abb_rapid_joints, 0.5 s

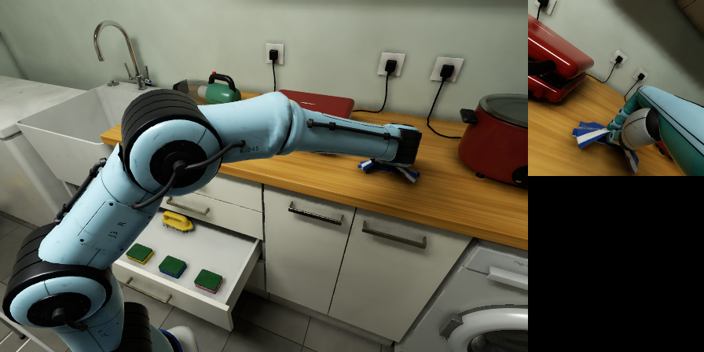R joints 88 3 35 73 70 34 -86, 415 -767 545, 26 -32 -91, 57 -71 41, 0, tips 17 45 149, 25 60 149, 5 57 150, -15 57 145, -33 60 130. Camera -63 -197 1000, 73 -29 -62, -38 -92 -2
MoveAbsJ [88.0,3.3,35.2,72.9,70.1,34.0,-85.8], vmax, fine, tool0;
g_MoveTo 0.0;
Set_thumb [17.0,44.6,149.5];
Set_index [24.6,59.8,149.4];
Set_middle [5.2,57.4,149.5];
Set_ring [-15.0,57.0,144.9];
Set_little [-33.0,59.9,130.2];

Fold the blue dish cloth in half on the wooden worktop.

MoveAbsJ [92.5,-7.6,46.8,77.7,86.3,37.2,-104.3], vmax, fine, tool0;
Set_thumb [19.8,66.8,141.8];
Set_index [23.6,48.1,145.6];
Set_middle [5.5,52.7,147.2];
Set_ring [-15.0,56.9,144.9];
Set_little [-32.8,59.2,130.1];
